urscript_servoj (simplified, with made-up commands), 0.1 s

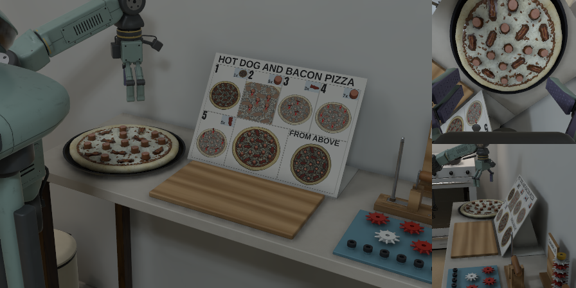R joints -49 115 75 72 69 111 17, 767 82 175, 0 0 -100, 73 68 0, 120. Torso joints 562. Camera -501 -775 711, 82 39 -41, 44 -90 3
servoj([-0.8553, 2.0094, 1.3106, 1.2559, 1.2065, 1.9289, 0.2900])
rq_move(0)
set_torso([0.562])

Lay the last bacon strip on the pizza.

halt
